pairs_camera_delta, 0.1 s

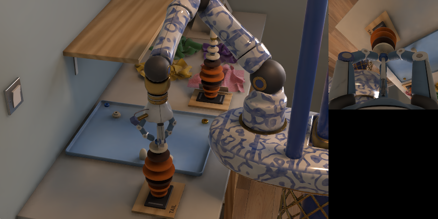R -17 98 1615, 1 85 53, -20 -52 83, 26, tips 0 -21 132, 18 10 133, -18 10 132. Base. Camera 1184, -1 -84 -54

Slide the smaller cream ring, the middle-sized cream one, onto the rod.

position x=+0 y=-6 z=-5 grip=+1 thumb thumb_x=+0 thumb_y=+0 thumb_z=+0 index index_x=+0 index_y=-1 index_z=+0 middle middle_x=+1 middle_y=+0 middle_z=+0 | base forward=+0 left=+0 turn_left=+0.0
